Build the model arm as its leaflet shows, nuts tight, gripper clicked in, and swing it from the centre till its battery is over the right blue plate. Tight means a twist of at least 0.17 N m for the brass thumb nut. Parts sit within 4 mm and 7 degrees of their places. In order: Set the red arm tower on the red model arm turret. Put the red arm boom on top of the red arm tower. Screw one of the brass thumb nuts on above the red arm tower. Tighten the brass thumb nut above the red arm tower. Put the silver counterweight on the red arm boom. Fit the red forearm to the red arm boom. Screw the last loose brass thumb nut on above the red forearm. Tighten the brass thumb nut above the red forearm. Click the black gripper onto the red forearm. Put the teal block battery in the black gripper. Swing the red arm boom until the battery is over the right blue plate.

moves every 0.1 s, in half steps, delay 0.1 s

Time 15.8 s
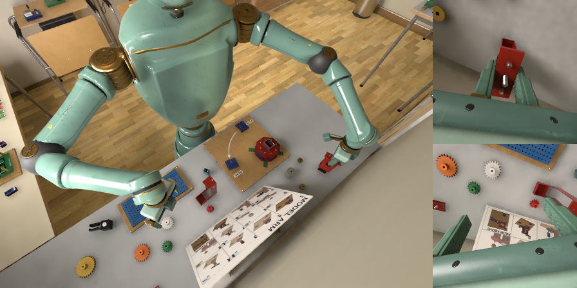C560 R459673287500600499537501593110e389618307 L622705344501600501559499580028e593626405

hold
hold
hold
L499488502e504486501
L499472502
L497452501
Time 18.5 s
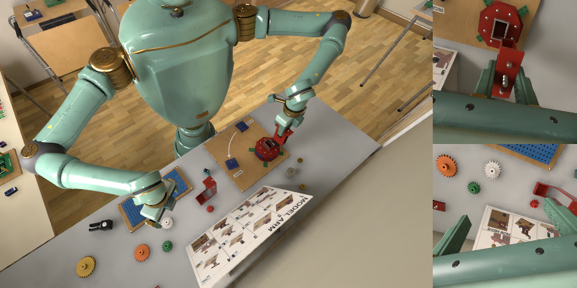C560 R459673287500600499537501593110e389618307 L564678364503600500578498563028e600606424

L483504506500502500500
L490502503500502500500
L493500502
L495500502
hold
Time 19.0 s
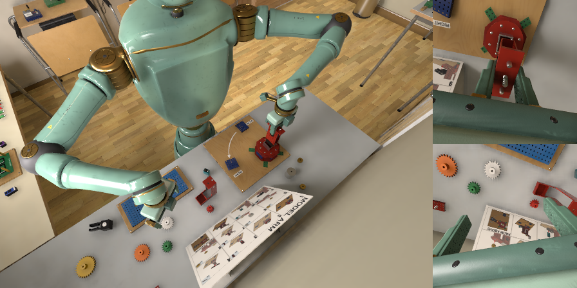C560 R459673287500600499537501593110e389618307 L558679366503600500580498560027e600606422

hold
L500498500
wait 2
L499500496505500498500
L497500490512500496500
L495500483521498495500
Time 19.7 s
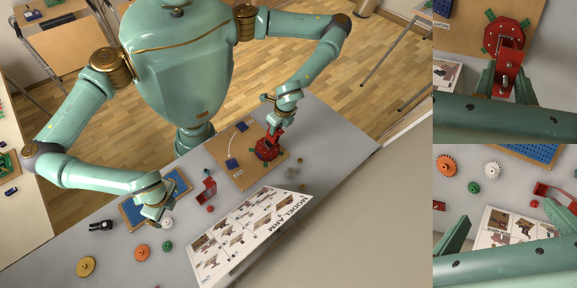C560 R459673287500600499537501593110e389618307 L558680366503600502580496560027e599606421

L496500482524498494500
L497504486519498494500
L496508492512500496500
L497510497
L499508497
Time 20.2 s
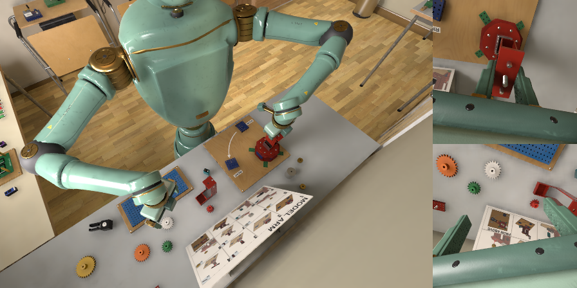C560 R459673287500600499537501593110e389618307 L557681362508598519579482559027e594604406

L499504497
L499502496
L500500494
L499498496496500501500
L502500501491500501500
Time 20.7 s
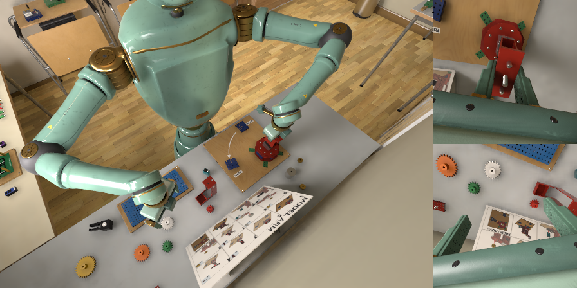C560 R459673287501600499537501593110e389618307 L557682361507598520579482559028e594605405

L501502504487500502500
L502502507484500503500
L502502507486500503500
L503502510486500503500
L503500510486502503500
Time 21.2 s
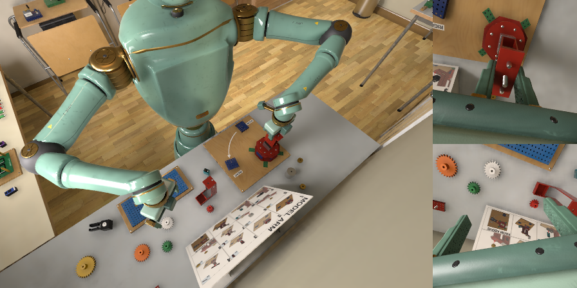C560 R459673287501600499537501593110e389618307 L557683363506599509579490560028e597606411

L502502511488502504500
L500502511490500503500
L501504509493500502500
L500504506
hold
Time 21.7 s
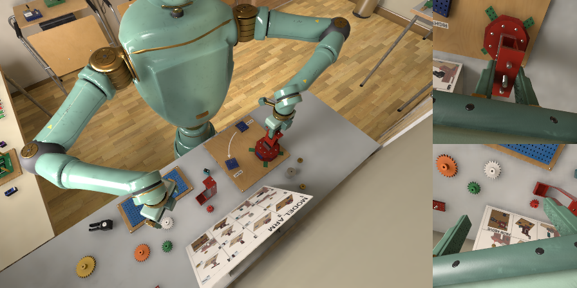C560 R459673287501600499537501593110e389618307 L558684365503600499580498560027e600609420

L499500504
hold
hold
L499504502
L499508502
L499512502
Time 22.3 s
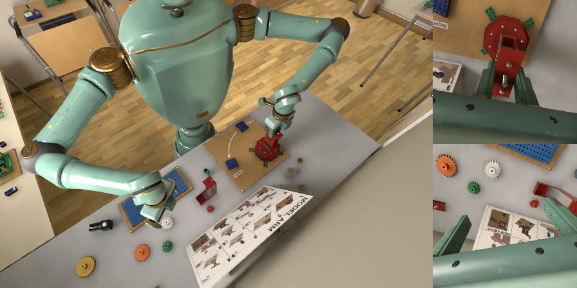C560 R459673287500600499537501593110e389618307 L558685365503600499580498560028e600609421

L499514502
L499512502
L499506502
hold
L499504502502500501520
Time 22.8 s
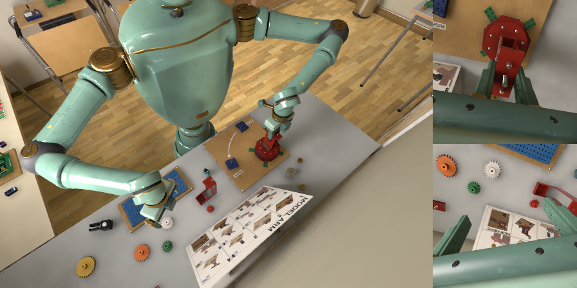C560 R459673287501600499537501593110e389618307 L558688365503600499580498560027e600611420

hold
hold
hold
L500498500
hold
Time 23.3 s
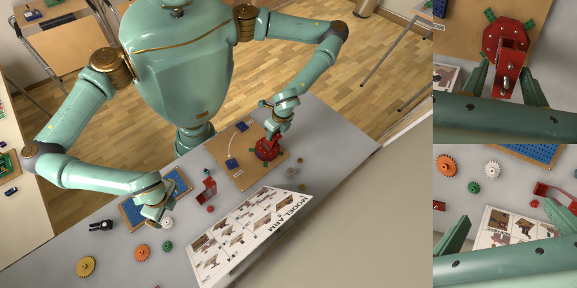C560 R459673287501600499537501593110e389618307 L558688365503600500580498560047e599611420

hold
hold
hold
hold
hold
R500500500500500500460 L500480500
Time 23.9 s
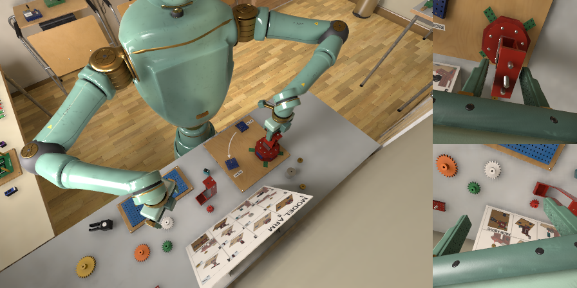C560 R459673287501600499537501593110e389618307 L558688365503600500580498560047e599611420

R500500500500500500460 L500458500
R499498502500500500460 L499446502
R499498502500500500486 L501444503
L516452502
L537464505
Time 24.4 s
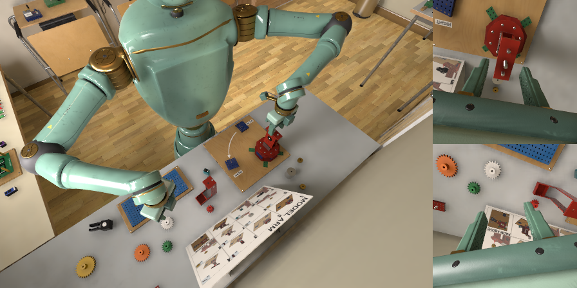C560 R459673287500600499537501593056e389618307 L559676365503600499580498560047e600605422

L567480510501500503500
L594492517
L608500525502500501500
L612504526
L599504526
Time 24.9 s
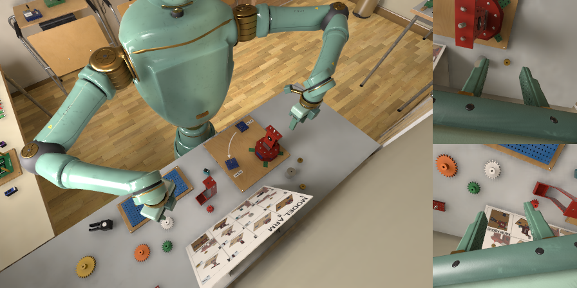C560 R459673287500600499537501593056e389618307 L581673370501600500580499560047e601605436

L584506522
L562506516
L540502513
L521500506
hold
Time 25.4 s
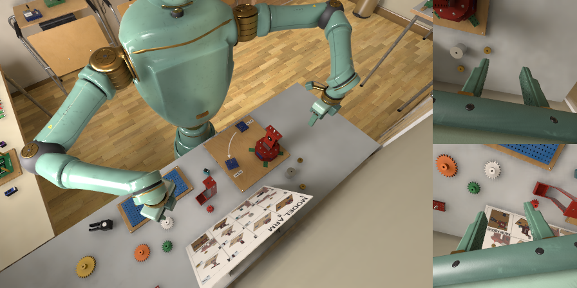C560 R459673287500600499537501593056e389618307 L599674374501600500580499560047e601608446

hold
hold
B500499503
B500497511
B499494522
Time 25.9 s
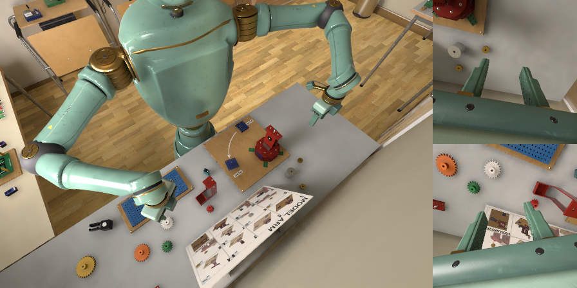C560 R460673287500600499537501593056e389618307 L599674375502600501579498561047e601608446

B498490534
B498487546
B499484555
B499482563
B498480569
